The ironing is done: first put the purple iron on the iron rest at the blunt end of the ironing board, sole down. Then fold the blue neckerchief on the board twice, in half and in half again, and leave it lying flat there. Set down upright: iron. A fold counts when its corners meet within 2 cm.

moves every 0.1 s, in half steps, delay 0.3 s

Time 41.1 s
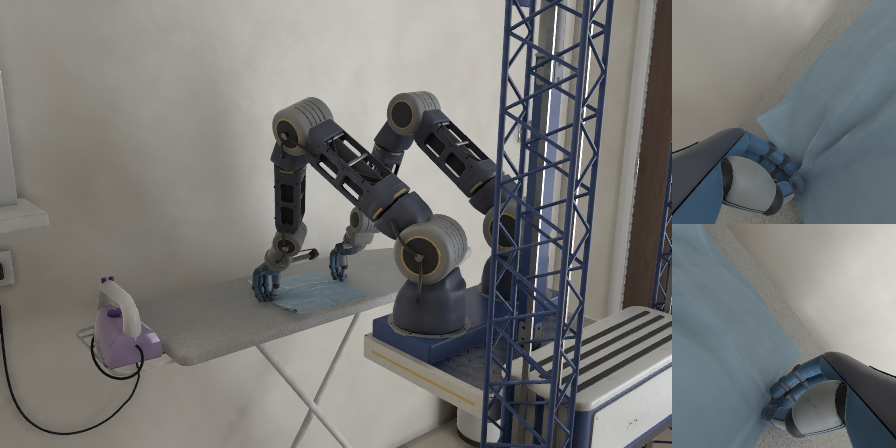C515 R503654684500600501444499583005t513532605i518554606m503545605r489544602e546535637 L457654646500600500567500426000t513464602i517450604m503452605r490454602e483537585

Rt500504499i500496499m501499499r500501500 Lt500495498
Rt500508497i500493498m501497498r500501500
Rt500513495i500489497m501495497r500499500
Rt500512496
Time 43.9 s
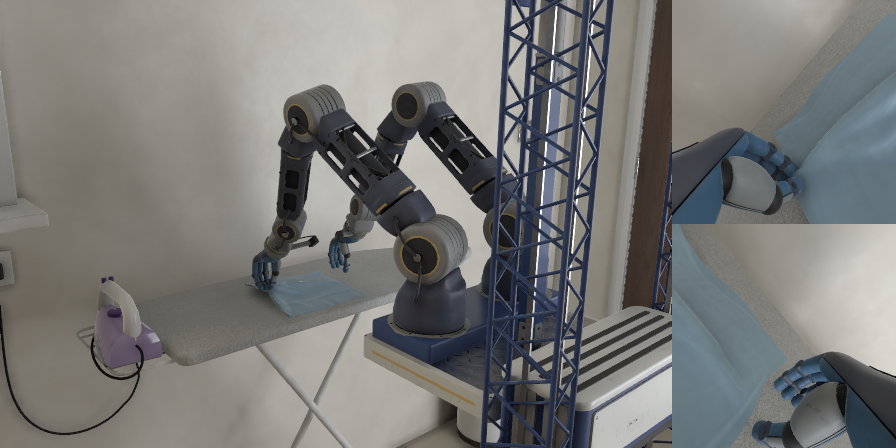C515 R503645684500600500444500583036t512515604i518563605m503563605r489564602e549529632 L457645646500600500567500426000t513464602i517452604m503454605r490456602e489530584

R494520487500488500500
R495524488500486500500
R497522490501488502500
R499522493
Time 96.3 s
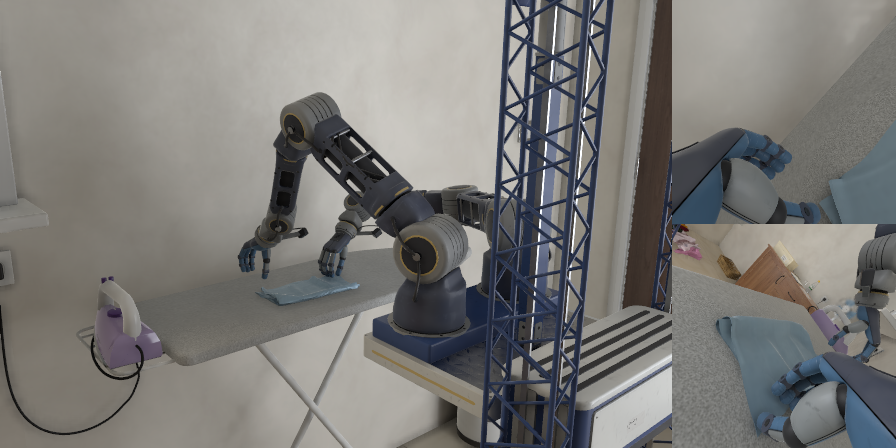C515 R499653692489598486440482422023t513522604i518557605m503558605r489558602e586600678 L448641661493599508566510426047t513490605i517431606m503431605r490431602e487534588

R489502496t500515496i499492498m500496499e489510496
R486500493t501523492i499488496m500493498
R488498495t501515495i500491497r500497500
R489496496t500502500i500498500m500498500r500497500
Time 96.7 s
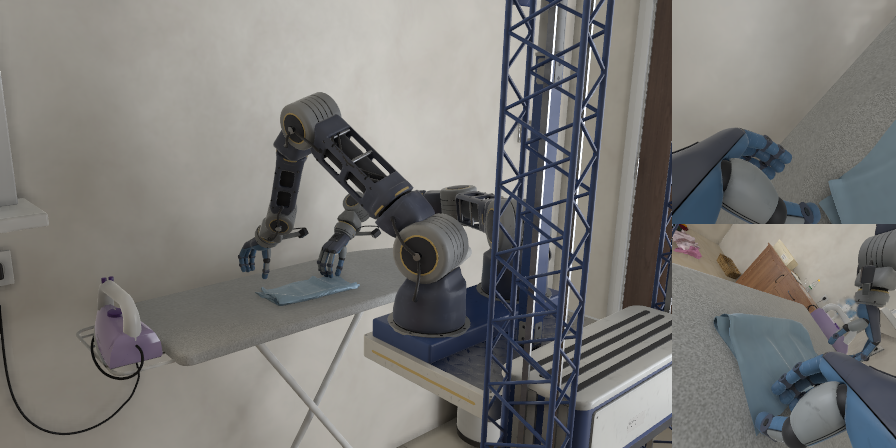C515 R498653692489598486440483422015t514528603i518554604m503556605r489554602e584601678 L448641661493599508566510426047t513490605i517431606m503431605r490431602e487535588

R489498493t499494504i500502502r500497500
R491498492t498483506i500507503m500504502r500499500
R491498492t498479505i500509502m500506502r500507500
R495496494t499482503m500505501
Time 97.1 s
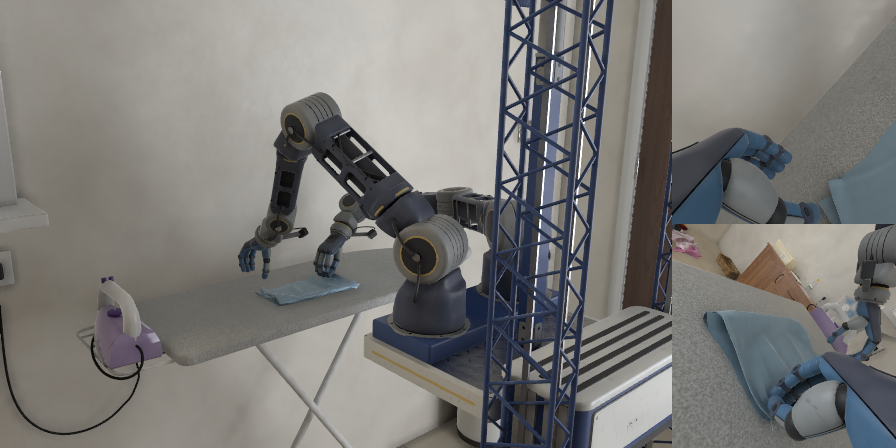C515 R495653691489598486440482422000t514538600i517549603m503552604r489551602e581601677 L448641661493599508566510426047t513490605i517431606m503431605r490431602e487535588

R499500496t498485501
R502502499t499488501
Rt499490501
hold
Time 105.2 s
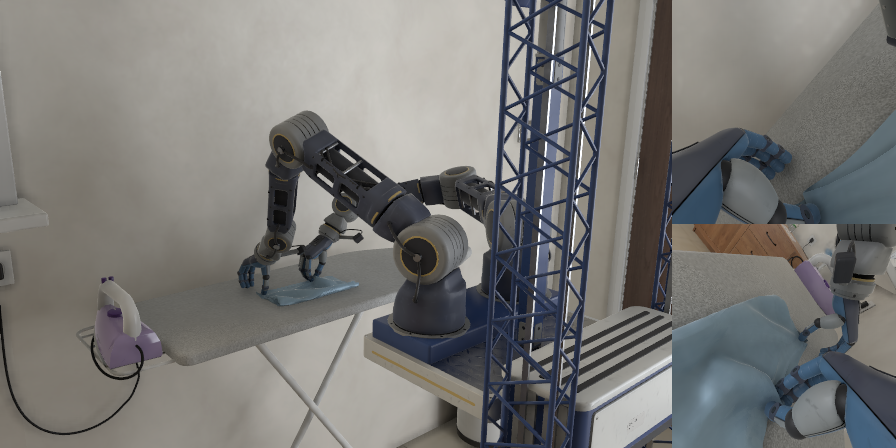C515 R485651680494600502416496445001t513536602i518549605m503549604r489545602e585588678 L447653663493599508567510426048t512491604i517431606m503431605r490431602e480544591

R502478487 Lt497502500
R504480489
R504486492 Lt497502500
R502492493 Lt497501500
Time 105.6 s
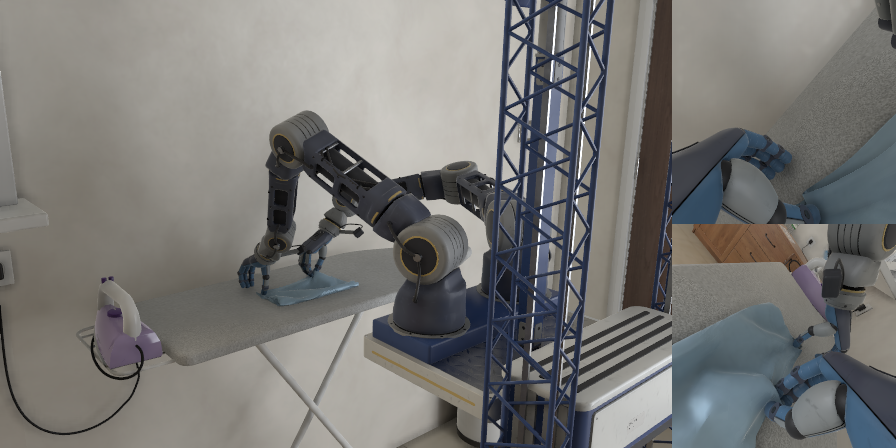C515 R485647678494600502416496445001t513536602i518549605m503549604r489545602e585584678 L447653663493599508567510426048t512491604i517431606m503431605r490431602e480544591

hold
hold
hold
R496498493
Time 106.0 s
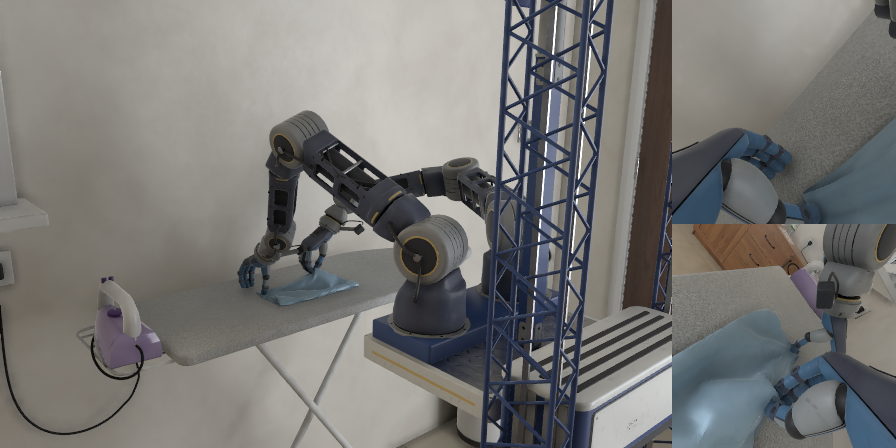C515 R485645677494600502416496445001t513536602i518549605m503549604r489545602e586583678 L447653663493599508567510426047t512491604i517431606m503431605r490431602e481544591

R488498486 Lt498501501
R487498485e489508499
R491498489e492506499 Lt498500500
R496498493
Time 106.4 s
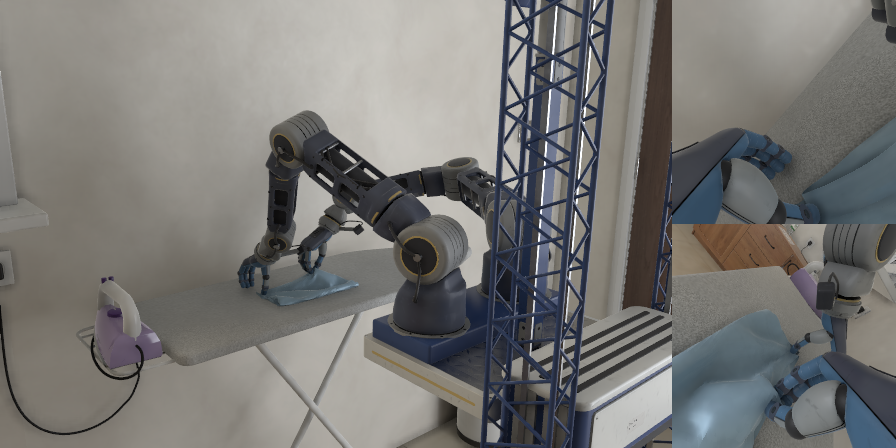C515 R484645676494600502416496445000t513536602i518549605m503549604r489545602e586582678 L447653663493599508567510426047t512491604i517431606m503431605r490431602e481544591

hold
hold
hold
R505498503
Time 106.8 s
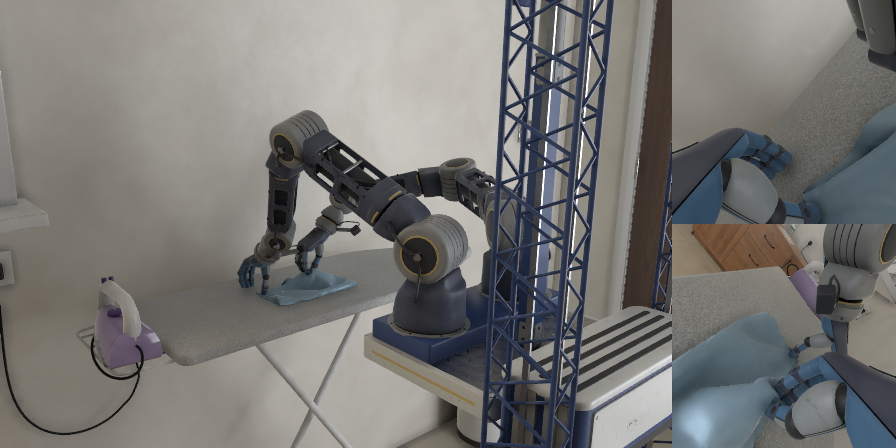C515 R482645675494600502416496445000t513536602i518549605m503549604r489545602e584583678 L447653663493599508567510426047t512490605i517431606m503431605r490431602e480544591

R511500509
R513504515
R511510517
R509516514
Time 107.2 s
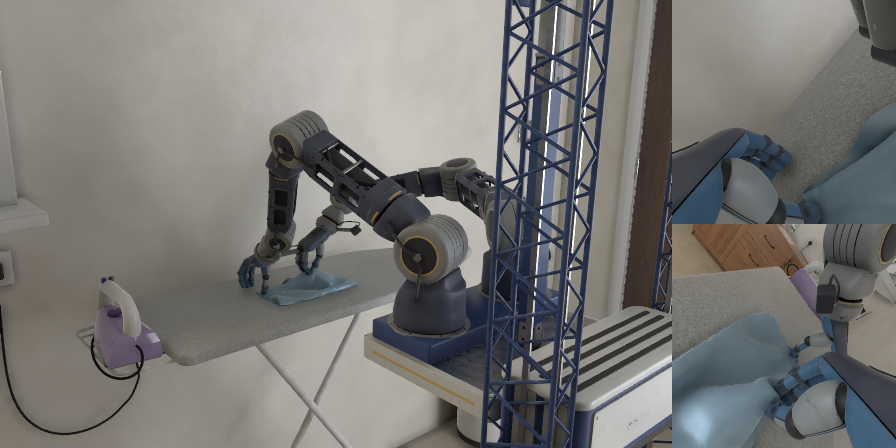C515 R483645676494600502416496445000t513536602i518549605m503549604r489545602e585583678 L447653663493599508567510426047t512490605i517431606m503431605r490431602e480544591

R506520510 Lt498500500
R502520509
R500518506
R500514503
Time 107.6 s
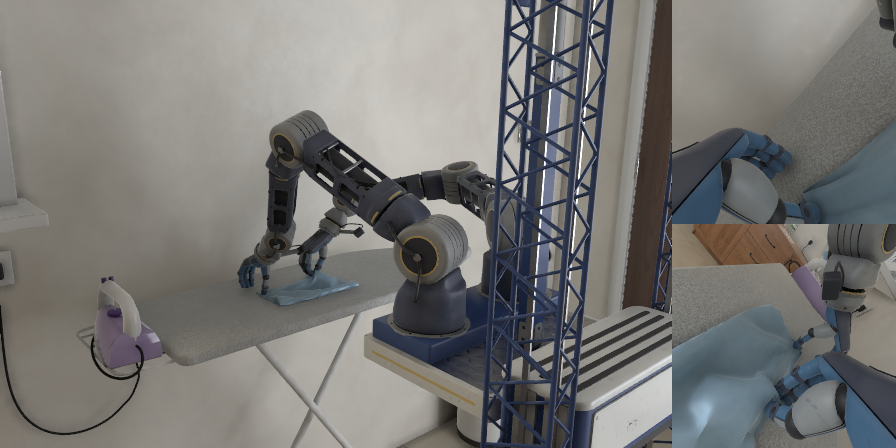C515 R485649679494600502416496445001t513536602i518549605m503549604r489545602e586586678 L447653663493599508567510426047t512490605i517431606m503431605r490431602e480544591

R501508502 Lt499499500
R501504502
hold
hold
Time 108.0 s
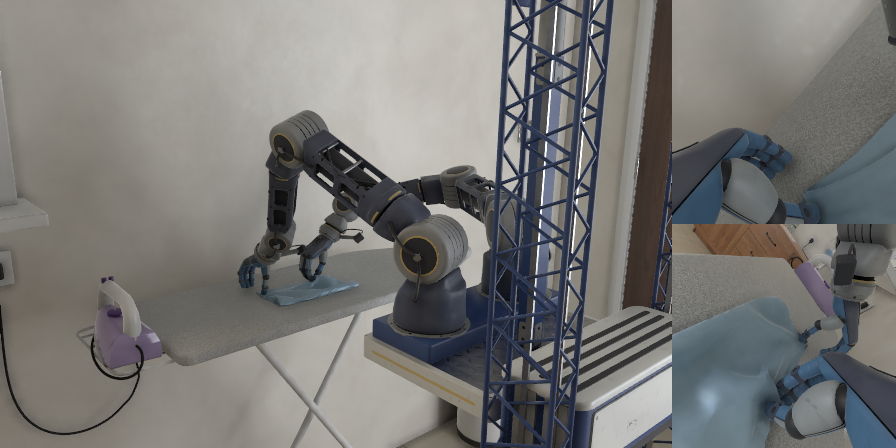C515 R485652680494600502416496445001t513536602i518549605m503548604r489545602e585588678 L447653663493599508567510426047t512490605i517431606m503431605r490431602e480544591

hold
R500496497t501504499i500495498m500499500r500501500
R502494496500500503500t500497501i500500499m500503501r500505500
R500494497t500488502i500506500m500508501r500510500
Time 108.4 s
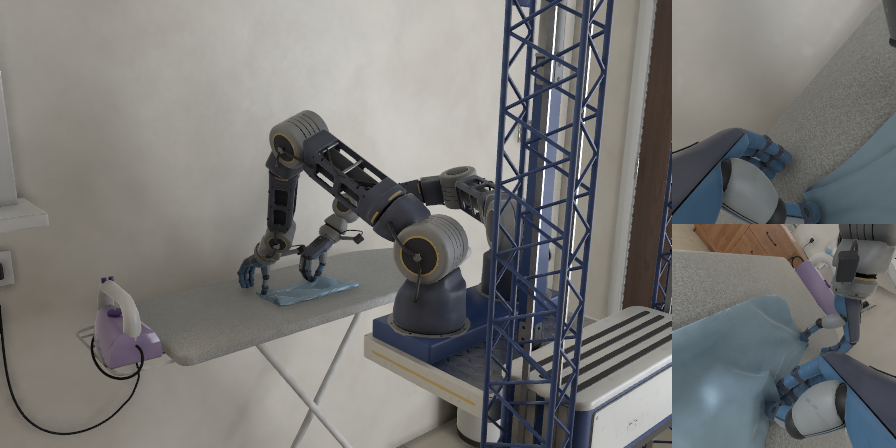C515 R485653680494600502416496445001t513536602i518549605m503548604r489545602e585588678 L447653663493599508566510426046t513490605i517431606m503431605r490431602e480544591

R499496498498500501500t500487502m500507501r500510500
R497496497498500501500t500483501i500512501m500511500r501511500
R497496497498500501500t500493500i500505500m500504500r500506500
R496496495498500504500t500488500i500511500m500511500r500512500
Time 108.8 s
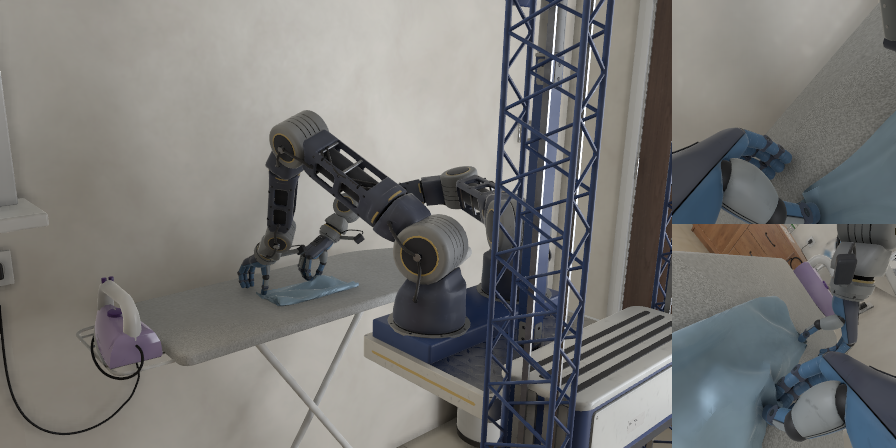C515 R484652680492600501416494445015t513527604i518554605m503555605r489553602e585589678 L447653663493599508566510426046t513490605i517431606m503431605r490431602e480544591

R495498494t500496500i500504500m500504500r500505500
R498498494t500490500i500509500m500509500r500510500
R496498495498500501500i500506500
hold
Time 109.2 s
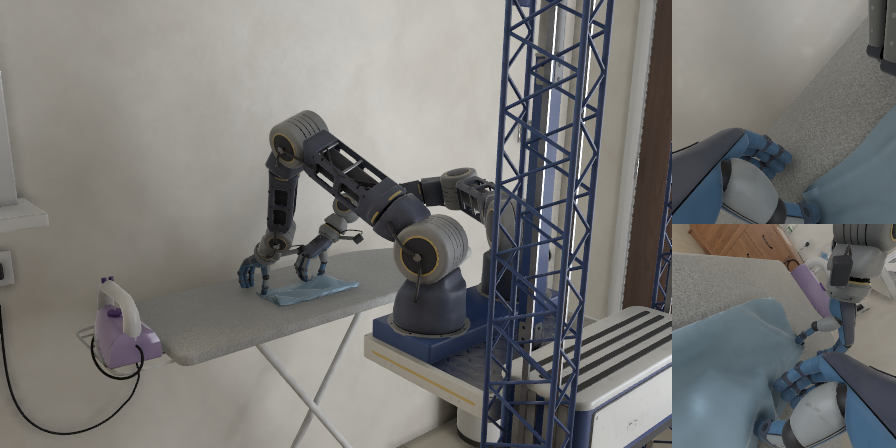C515 R483652680490600500417492446037t513515604i518564605m503565605r489565603e585589678 L447653663493599508566510426046t513490605i517431606m503431605r490431602e480544591

R500498497t500498500
hold
hold
R503504500
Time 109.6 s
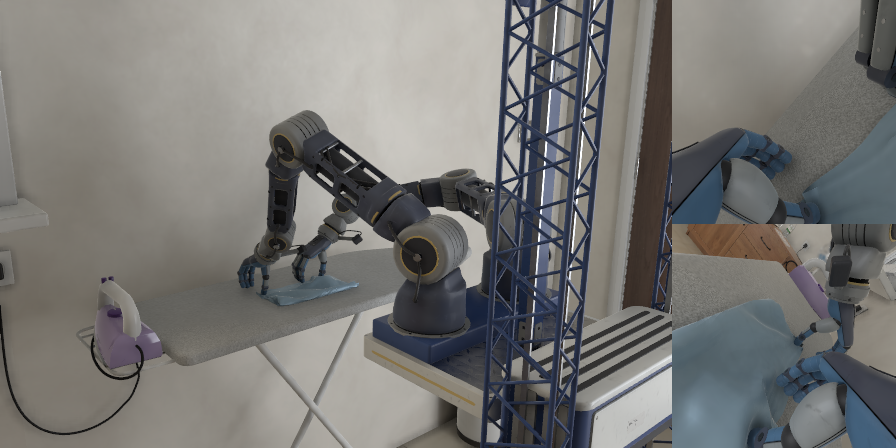C515 R483651679490599499417491446049t513508604i518570605m503570605r489571603e585590678 L447653663493599508566510426046t513490605i517431606m503431605r490431602e480544591

R503508500
R503508500
R502506499 Lt498499499
R506506500
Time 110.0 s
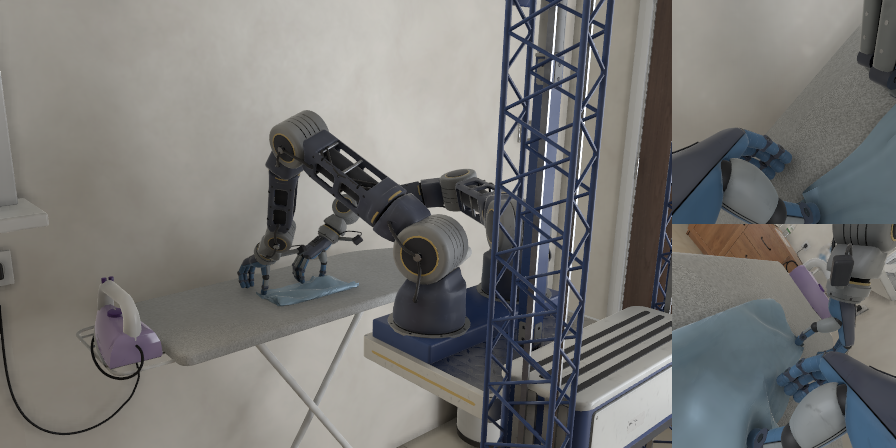C515 R483652679490599499417491446050t513508604i518570605m503570605r489571603e585590678 L447653663493599508566510426046t513490605i517431606m503431605r490431602e480544591

R507504502
R511504504
R512504505t500497500
R514504507 Lt499499501
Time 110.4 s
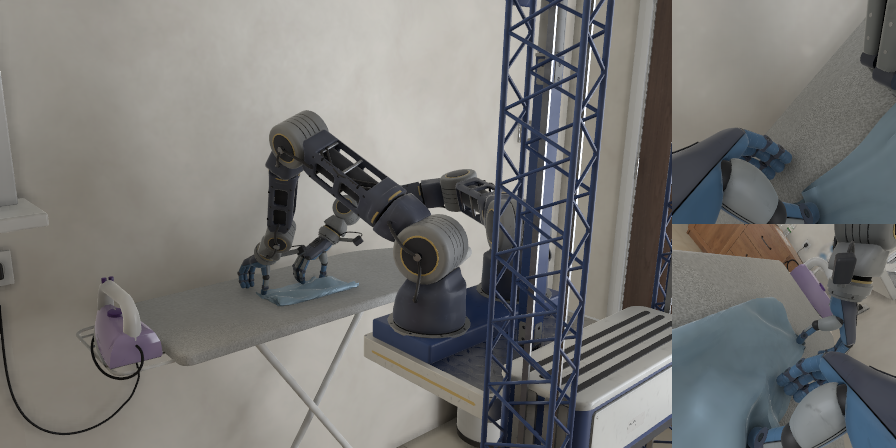C515 R484653680490600500417492446047t513510604i518570605m503570605r489571603e585590678 L447653663493599508566510426046t512490604i517431606m503431605r490431602e480544591

R515504506t500494501
R514504504e513512502
R511502504t501493501e507512502
R508498504t501492500
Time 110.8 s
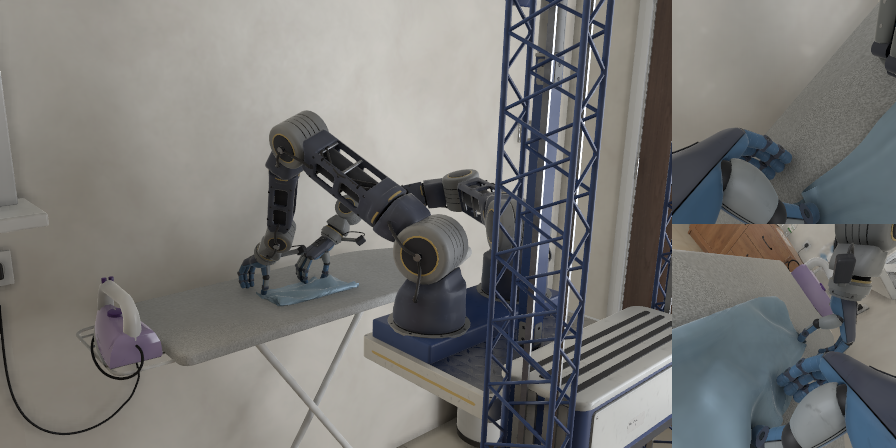C515 R485653681490599500417491446046t512512604i518570605m503570605r489571603e587590678 L447653663493599508566510426046t512490604i517431606m503431605r490431602e480544591

R507494502t501497500i500499500r500495500
R508484504t502515498i500492500m500496500r500494500
R512472508t503537490i499481497m500490498
R523472518t506550476i499471492m501484496r500496500
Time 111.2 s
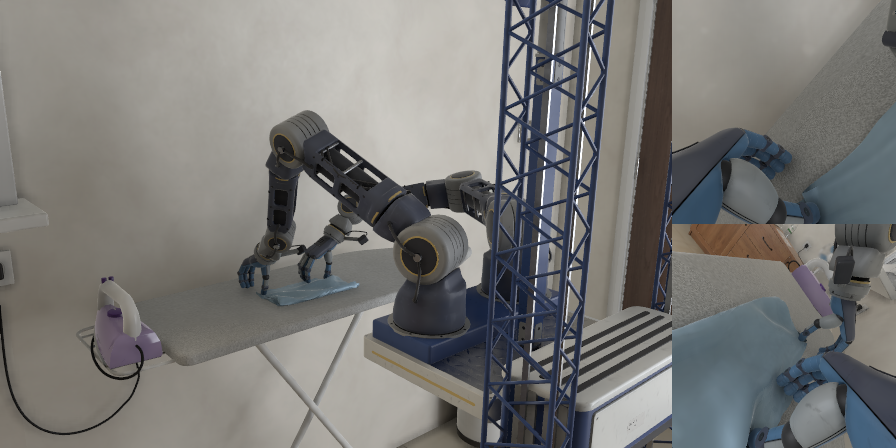C515 R487652682490599500417491446050t512507605i518570605m503570605r489570603e589591679 L447653663493599508566510426046t513490605i517431606m503431605r490431602e481544591

R532478525t506542473i499471489m501481495r500493500
R537488532t498478508i501508503m500499502
R537496529t497474512i499505503m499503504r500494500
R528500521i498505502
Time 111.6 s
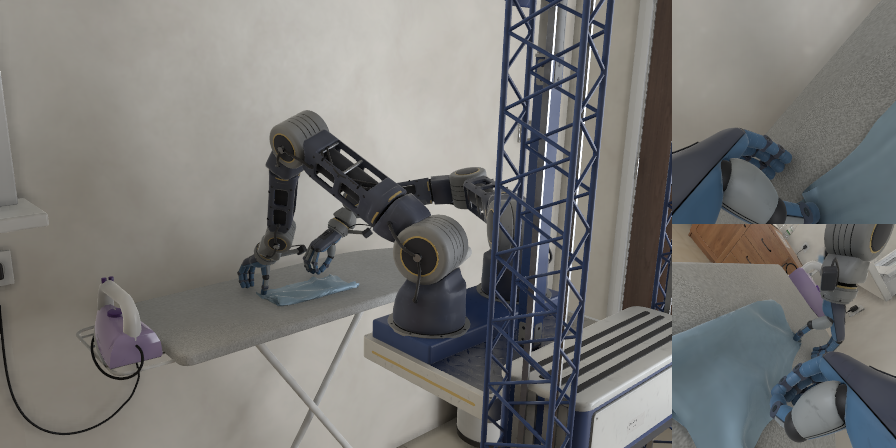C515 R491648685490599499417491446000t515546594i517551602m504557602r489564603e591589679 L447653663493599507566510426046t513490605i517431606m503431605r490431602e481544591

R519502513i499502501
R510502505
hold
hold
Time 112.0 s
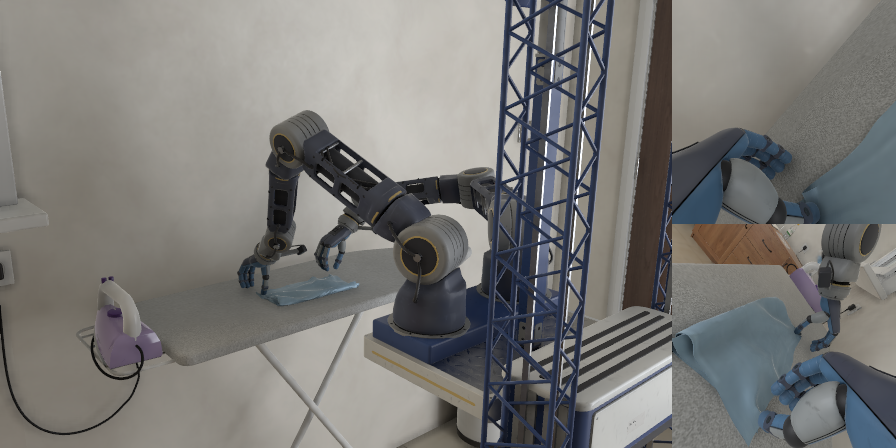C515 R497647691490599499417491446021t513524604i518556605m503557605r489557603e597589679 L447653663493599508566510426046t513490605i517431606m503431605r490431602e481544591

R499506496502500487500t500498500i500501500m500501500r500502500e479494500
R499516493505500475500
R499518493506500476500t500499500
R499516496509500482500
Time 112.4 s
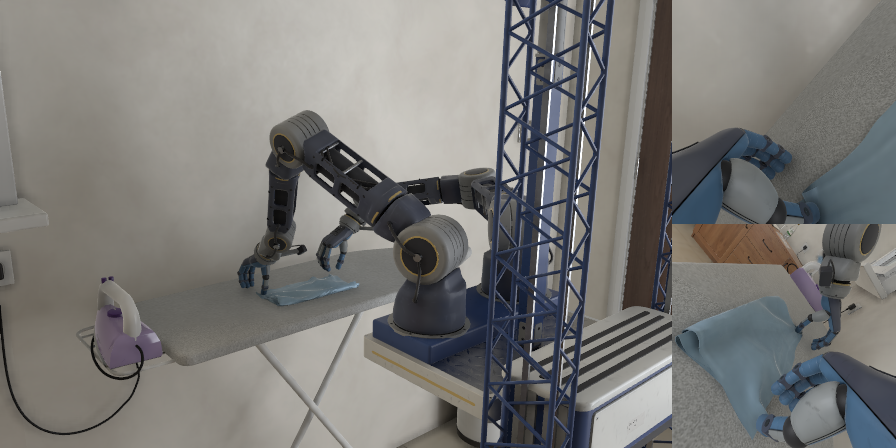C515 R498648691493600500416495446023t512522605i518557606m503557606r489557603e596589679 L447653663493599507566510426046t513490605i517431606m503431605r490431602e481544591

R500514497
R499508498
R502504499
R502502499
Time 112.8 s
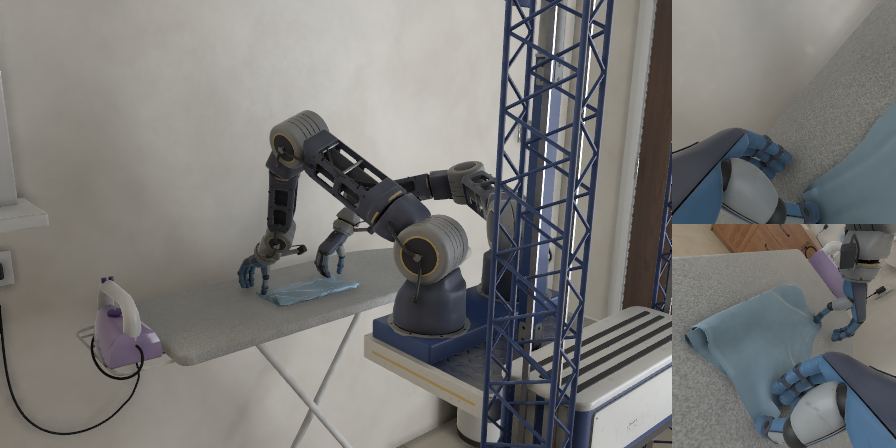C515 R498652690507600504417508446025t512521605i518558606m503558606r489559603e590585679 L447653663493599507566510426046t512490605i517431606m503431605r490431602e481544591

R504502502
R507502502
R508502504i499501500 Lt499500499
R510502505
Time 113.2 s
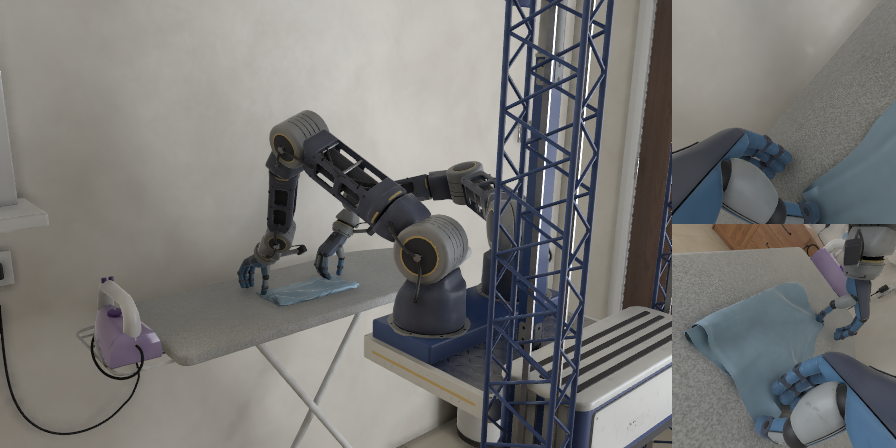C515 R498653690507600504417508445025t512521605i518557605m503558606r489559603e589585679 L447653663493599508566510426046t513490605i517431606m503431605r490431602e481544591

R511502504
R510502502i500498499
R507498502498500504500
R507494502495500510500i500497499 Lt499500501
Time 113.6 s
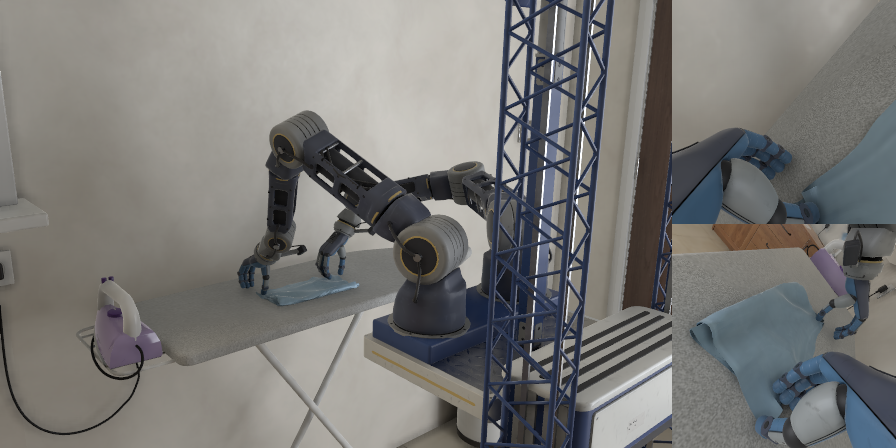C515 R499653691507600504416508446026t512521605i517560606m503558606r489559603e590585679 L447653663493599508566510426046t513490604i517431606m503431605r490431602e481544591

R504492502490500516500i500498500
R503492500487500519500i500500501 Lt499499501
R503494500492500512500
hold
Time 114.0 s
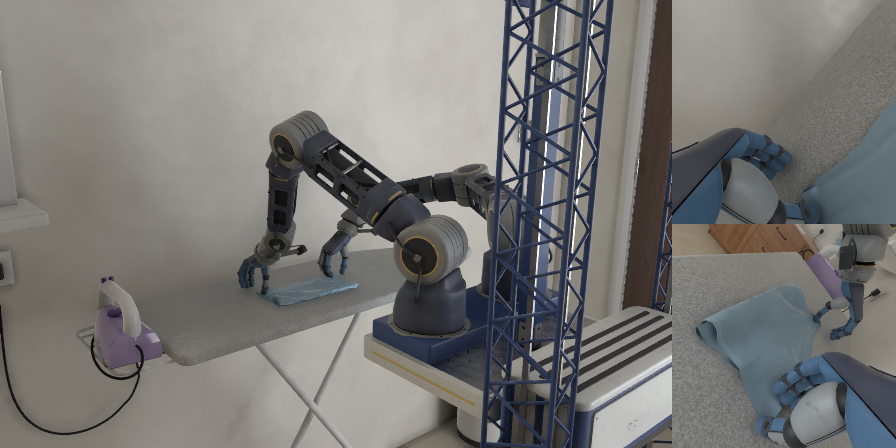C515 R500652692500600500416500445025t512521605i517558605m503558606r489559603e594589679 L447653663493599508566510426046t513490604i517431606m503431605r490431602e480544591

hold
hold
R498496501497500505500t500505500i500493500m500494500r500494500 Lt499500500
R498496504493500511500
R495500504492500512500t500505500
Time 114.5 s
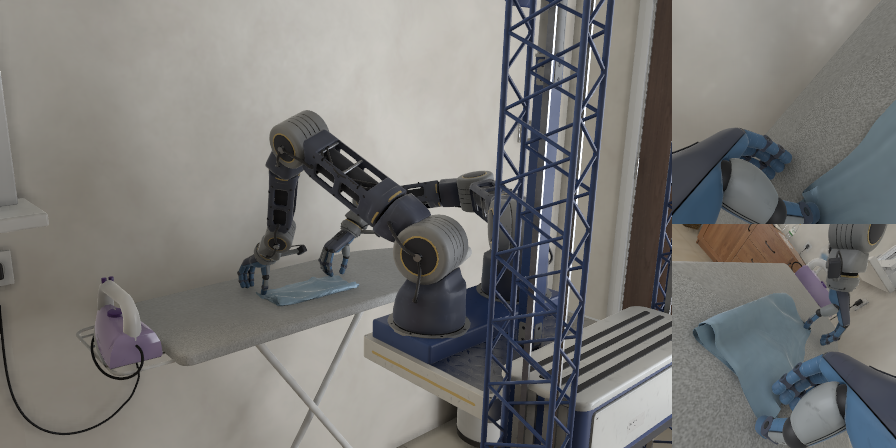C515 R501652692494600496416493446025t512521605i517558606m503558606r489559603e596591679 L447653663493599508566510426046t513490605i517431606m503431605r490431602e481544591

R493504501492500512500t501512496i500492497m501496498
R496506498493500511500t500502500i500500499m500499500
R500506500495500507500i500502500
R502506499
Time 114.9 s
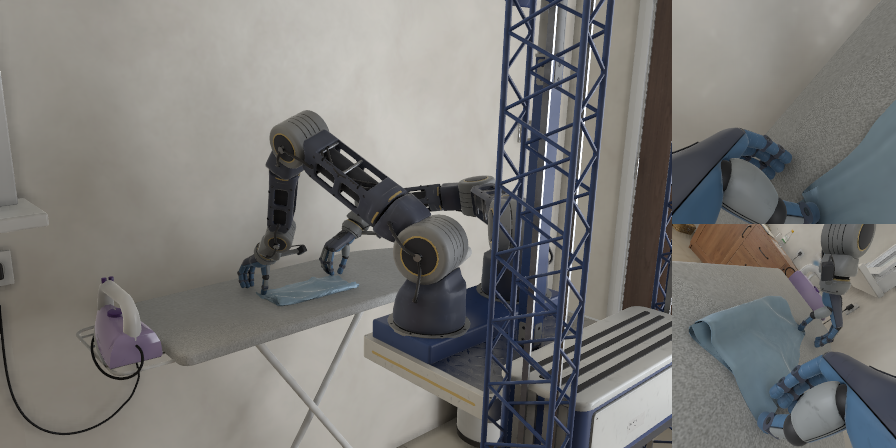C515 R499652693487599491417484446013t512526604i517551606m503552606r489553603e597597679 L447653663493599508566510426046t513490605i517431606m503431605r490431602e481544591

R500504497
Rt500498500
Lt499500499
hold
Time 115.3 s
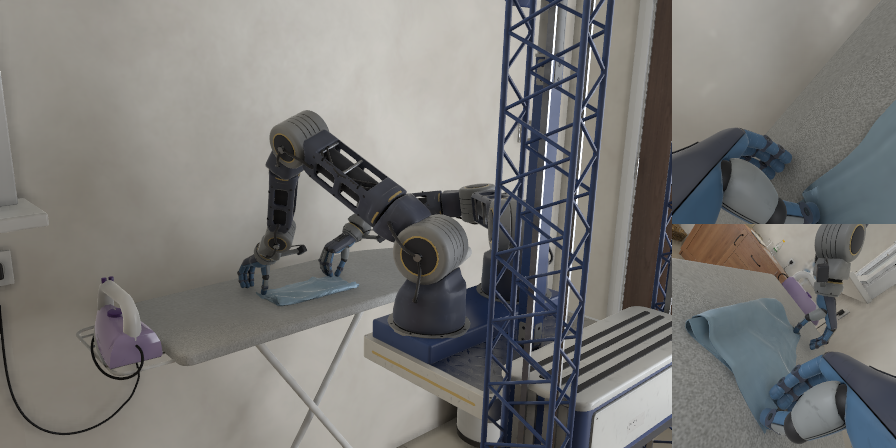C515 R499653693483598488418479447011t512528604i517552605m503552606r489553603e598599679 L447653663493599508566510426046t513490605i517431606m503431605r490431602e481544591

Rt500497501
R502502499500500503500
R502502499497500505500
R500502497495500507500 Lt499500501
R496502495497500505500t500496501
R495504494
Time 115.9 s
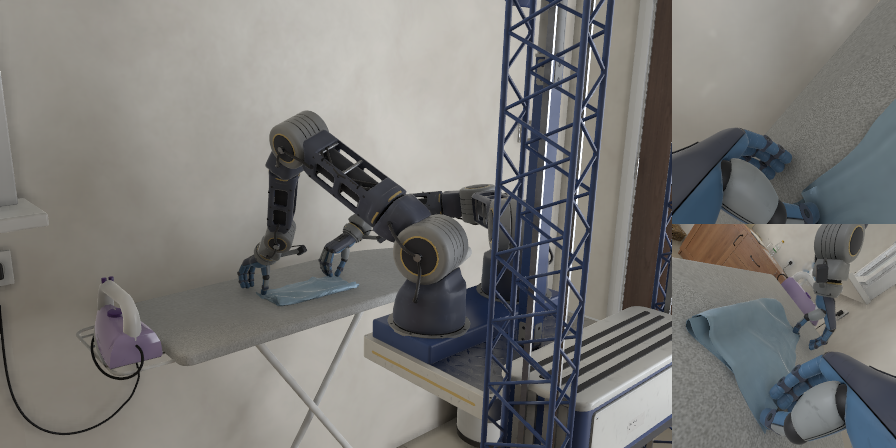C515 R499653693482598488418478447011t513528604i517552605m503552606r489553603e598600679 L447653663493599508566510426046t513490604i517431606m503431605r490431602e480544591

R491504492
R489504491
R488504492
R488504492t500501500
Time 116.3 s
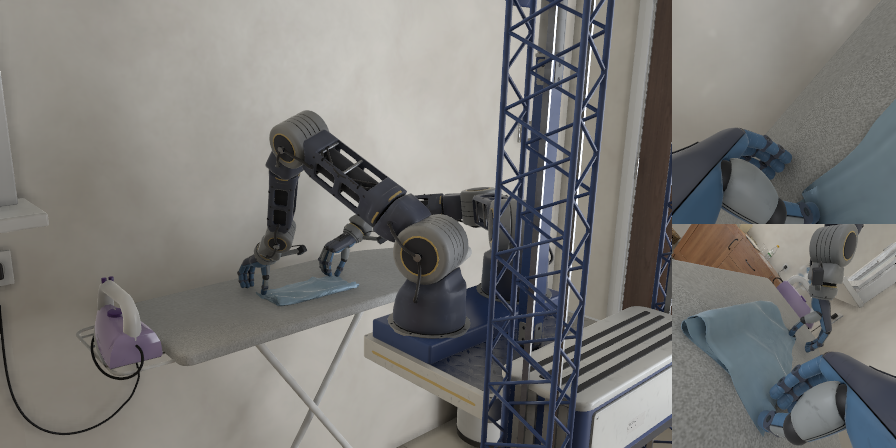C515 R498653692479597486419475447015t513525605i517552605m503552606r489553603e598601679 L447653663493599508566510426046t512490605i517431606m503431605r490431602e480544591

R488504492e490512498
R489504491502500499500t499502500
R489504491502500496500t499502500
R489504491502500496500t499503500 Lt500501500
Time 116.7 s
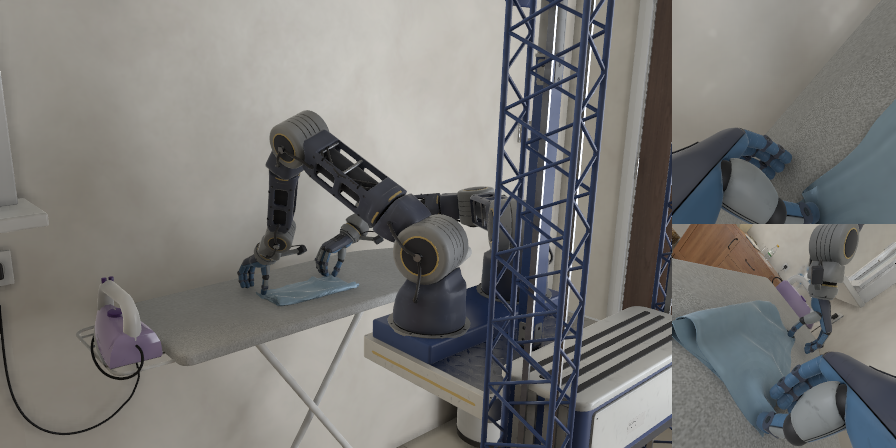C515 R495653691479597486419475447015t513524605i517552605m503552606r489553603e596602679 L447653663493599507566510426046t512490605i517431606m503431605r490431602e480544591

R492502494
R495502494
hold
hold
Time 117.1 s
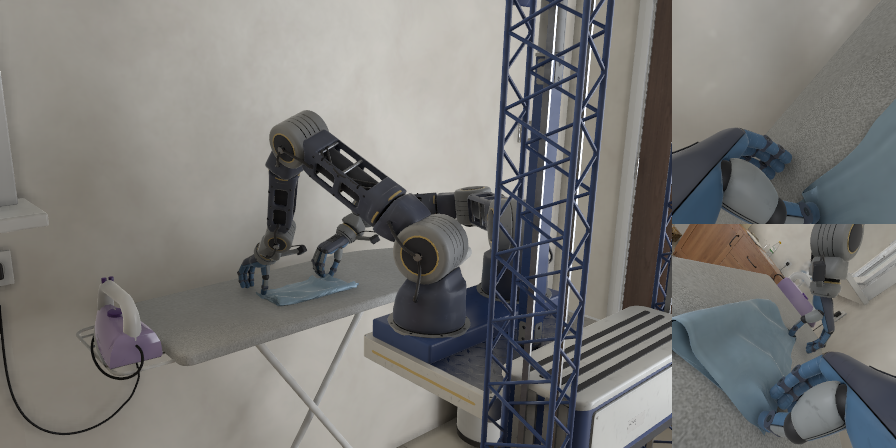C515 R493653690481597487418477447013t512526605i517552605m503552606r489553603e595601679 L447653663493599508566510426046t513490605i517431606m503431605r490431602e480544591

Rt500501499
hold
hold
R500498497t501500500
R502494499
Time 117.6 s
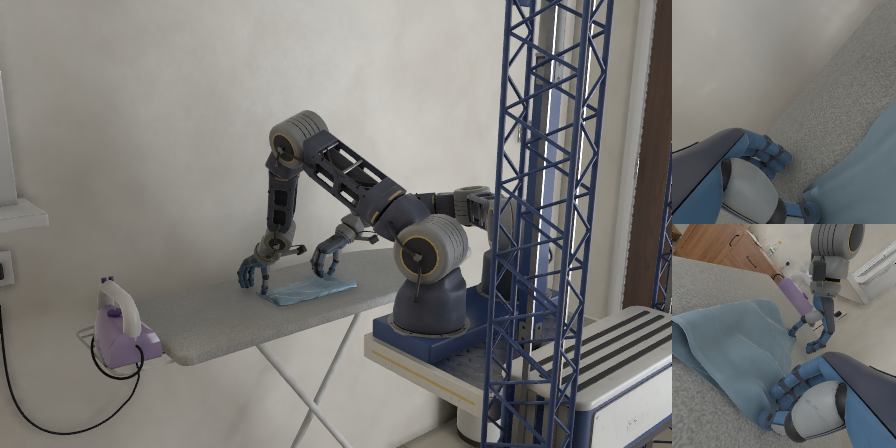C515 R493653690481597487418477447012t512527605i517552605m503552606r489553603e594601679 L446653663493599508566510426046t513490605i517431606m503431605r490431602e480544591

R502490499
R502486499t500497500i500502500m500502499r500501500
R502480499503500497500
R502476499505500493500t500496500i500503500m500504500r500503500
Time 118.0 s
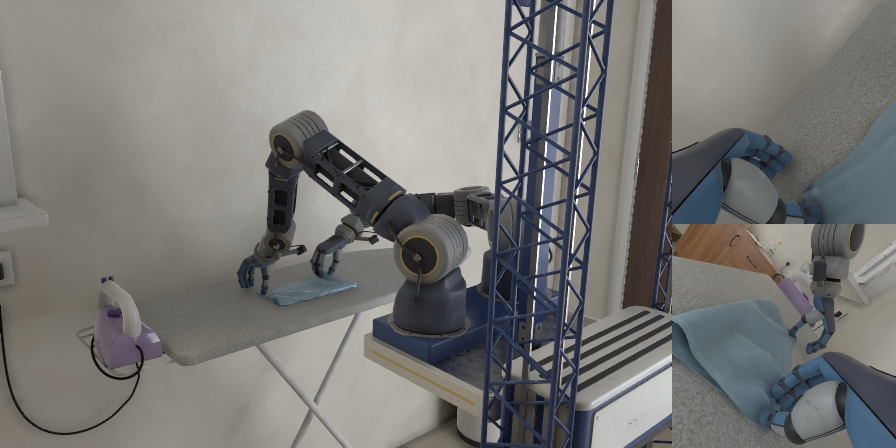C515 R493653690481597487418477447012t513528604i517552605m503552606r489553603e594601679 L446653663493599508566510426046t513490605i517431606m503431605r490431602e480544591

R504472502507500489500
R511472507507500489500
R512476508506500492500
R514484507506500492500
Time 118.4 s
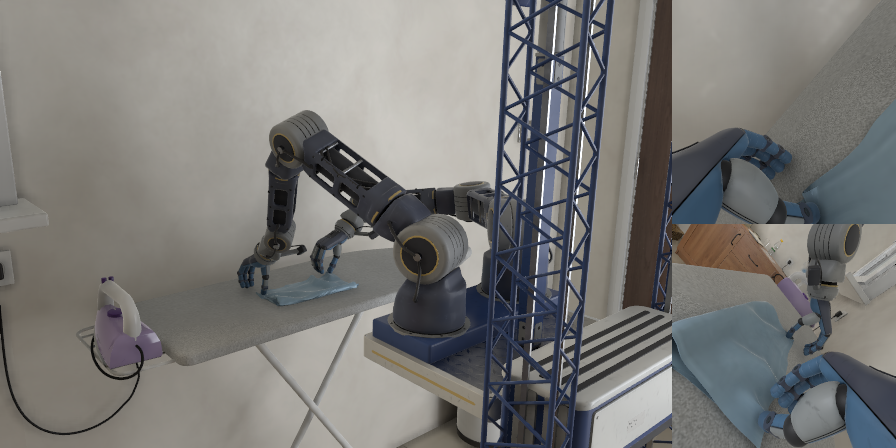C515 R493648690484598490418481446018t513524604i517554605m503555605r489555603e593595679 L446653663493599508566510426046t513490605i517431606m503431605r490431602e480544591

R508492504
hold
hold
hold
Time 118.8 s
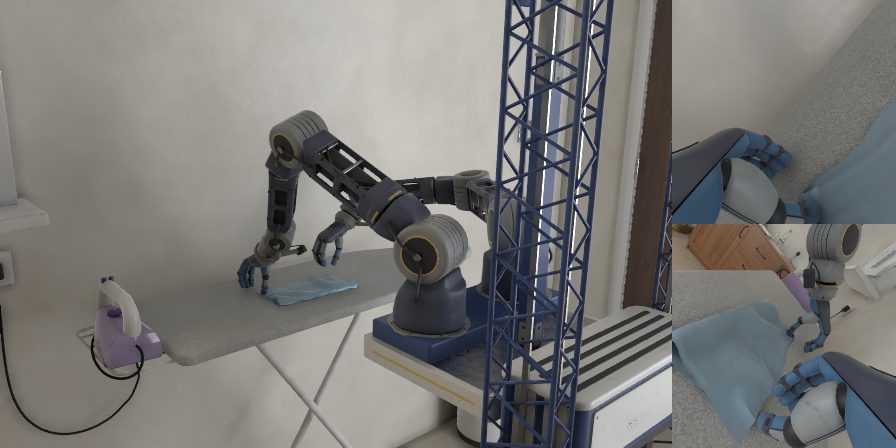C515 R496645692491599494417489446020t513523604i517555605m503556605r489556603e593590679 L446653663493599508566510426046t513490605i517431606m503431605r490431602e480544591

R487502490504504499500t500496500i500504500m500504500r500504500
R470508480506508498500
R461514475509512498500
R459520477510514497500e469492497
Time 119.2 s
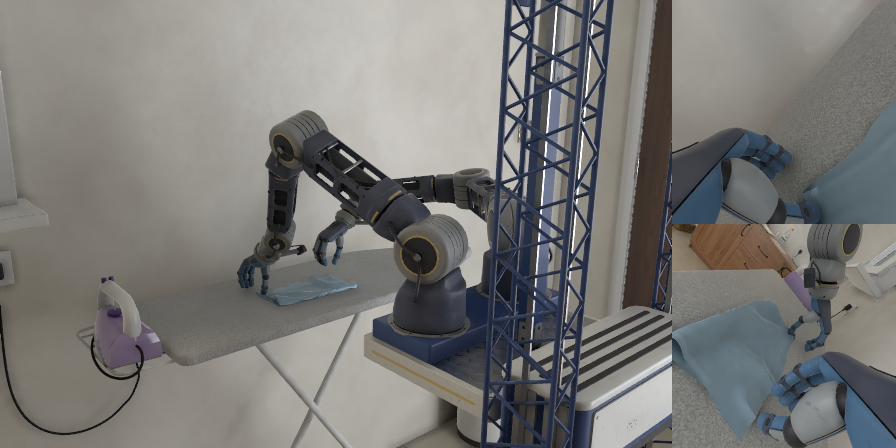C515 R495645692492600496416490447021t513523604i517556605m503557605r489557603e593589679 L446653663493599508566510426046t513490605i517431606m503431605r490431602e480544591

R466524479507510496500e469502497 Lt500501499
R477526485e479508497
R488522492503502500500
R496518495
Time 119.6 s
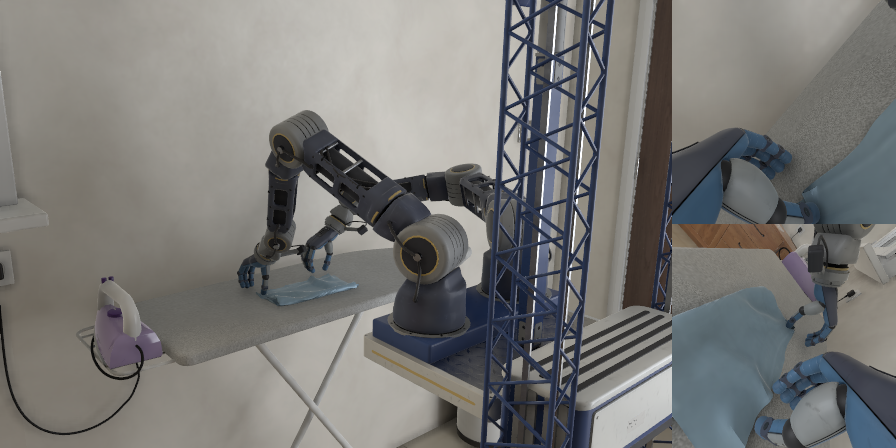C515 R487648688494600502412495453027t512520604i517559605m503560605r489560603e588587678 L446653663493599508566510426046t513490605i517431606m503431605r490431602e480544591

R500512497
R502508499 Lt499500501
Ri500501500
hold
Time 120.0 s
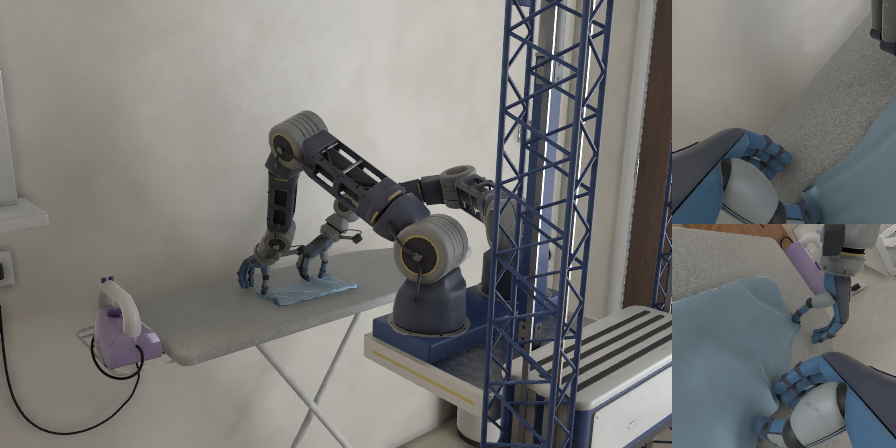C515 R484654686494600503411496454027t512520604i517559605m503560605r489560603e585588678 L446653663493599508566510426047t513490604i517431606m503431605r490431602e480544591

Rt500499501
hold
R500504497r500497499
Rt500504499i500498500m501498499r500494499
R497506497t501509498i500496499m501497499 Lt500501501
Rt501512497i500494499m500496499r500497500
R496504495 Lt500502500
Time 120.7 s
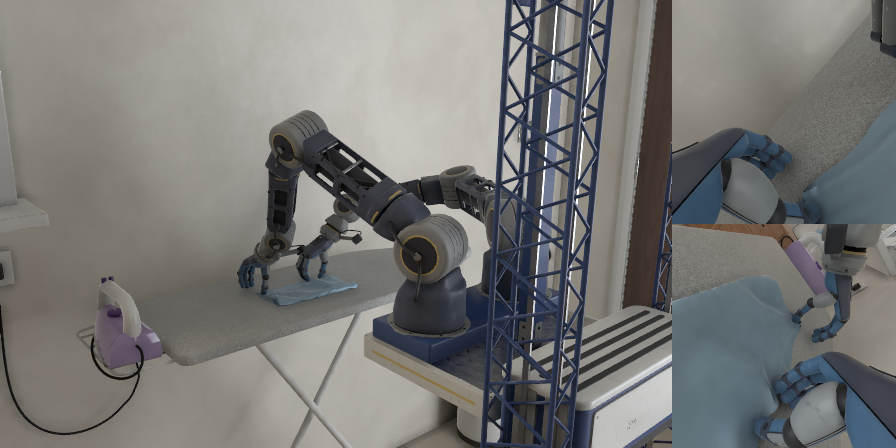C515 R484653686494600503411497455028t513519605i517559605m503559605r489558602e584588678 L446653663493599508566510426046t512490604i517431606m503431605r490431602e480544591

R496504495r500499500
R497502497t500504499i500497500m500498500r500498500
R499502496
R499502496t500502500i500499500m500498500r500498500
